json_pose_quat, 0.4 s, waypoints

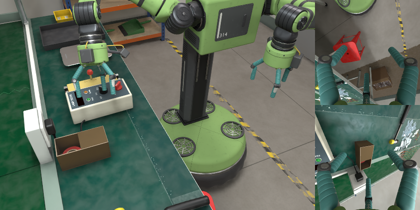R 310 -589 928, 49 -10 -87, 74 58 35, 102. L 442 -66 893, 0 0 -100, 0 100 0, 102. Camera 963 -670 1453, -69 28 -67, 39 92 -1
{"right": {"position": [0.310, -0.589, 0.928], "rotation": [0.249, 0.454, 0.853, 0.074], "gripper": 0.102}, "left": {"position": [0.442, -0.066, 0.893], "rotation": [0.000, 0.000, 1.000, 0.000], "gripper": 0.102}}

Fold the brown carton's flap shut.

{"done": true}
